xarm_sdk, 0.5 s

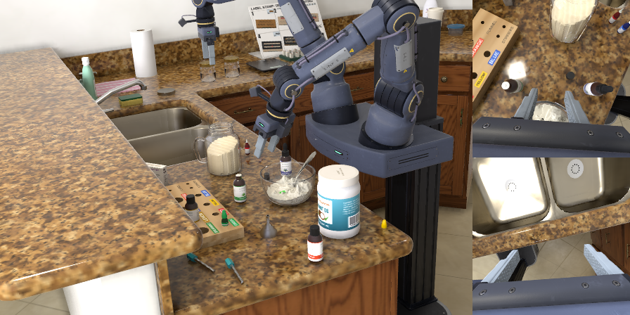R 357 -549 239, 0 0 -100, -17 -99 0, 110. L 481 163 124, 16 -38 -91, -93 -37 -1, 45. Base. Camera 1156 1597 732, -35 -86 -37, -91 40 -7
right.set_servo_cartesian([356.8, -549.3, 239.5, 179.8, 0.2, -9.8])
right.set_gripper_position(850)
left.set_servo_cartesian([481.4, 162.6, 124.0, -179.4, -24.6, -68.5])
left.set_gripper_position(349)
base.move(0.0, 0.0, 0.0)

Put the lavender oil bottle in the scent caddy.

right.set_servo_cartesian([357.1, -549.4, 239.4, 179.8, 0.2, -9.8])
left.set_servo_cartesian([391.9, 117.4, 110.3, -179.9, -24.6, -90.9])
base.move(0.0, 0.1, 0.0)
